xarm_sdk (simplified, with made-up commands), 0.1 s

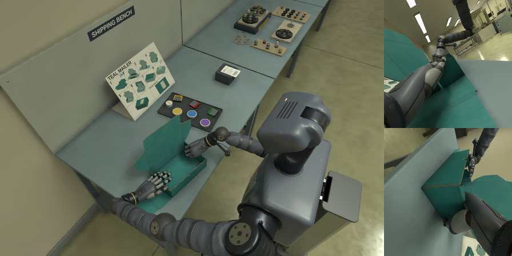R 472 -206 21, 59 -18 -79, 29 96 0, 7, tips 15 37 122, 21 59 124, 5 59 123, -13 62 122, -27 64 109. L 497 54 2, -32 -51 -80, 26 76 -59, 27, tips 51 -105 74, 26 -141 100, 4 -153 102, -18 -145 97, -40 -122 85. Base. Camera 107 454 1152, 30 -56 -77, -88 -47 -1
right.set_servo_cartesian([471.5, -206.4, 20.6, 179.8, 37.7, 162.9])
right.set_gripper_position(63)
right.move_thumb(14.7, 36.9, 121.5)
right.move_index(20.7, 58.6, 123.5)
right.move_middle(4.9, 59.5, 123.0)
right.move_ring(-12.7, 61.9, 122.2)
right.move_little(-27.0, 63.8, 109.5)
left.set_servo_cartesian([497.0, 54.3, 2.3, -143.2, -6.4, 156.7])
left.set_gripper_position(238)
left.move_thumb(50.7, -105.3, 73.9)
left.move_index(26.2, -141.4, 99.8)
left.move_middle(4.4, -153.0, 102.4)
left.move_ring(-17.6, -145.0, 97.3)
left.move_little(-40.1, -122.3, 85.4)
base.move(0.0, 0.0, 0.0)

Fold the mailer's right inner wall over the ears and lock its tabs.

right.set_servo_cartesian([478.0, -206.1, 21.4, 179.8, 42.6, 163.5])
right.set_gripper_position(0)
right.move_thumb(14.0, 44.8, 118.9)
right.move_index(20.7, 57.2, 122.8)
right.move_middle(4.9, 59.8, 123.6)
right.move_ring(-12.7, 61.1, 122.3)
right.move_little(-27.1, 63.1, 109.5)
left.set_servo_cartesian([493.4, 56.1, -9.7, -144.3, -9.0, 157.0])
left.set_gripper_position(250)
left.move_thumb(50.9, -104.2, 75.3)
left.move_index(26.2, -142.8, 96.8)
left.move_middle(4.8, -152.9, 103.1)
left.move_ring(-17.5, -145.1, 97.2)
left.move_little(-41.0, -115.0, 93.2)
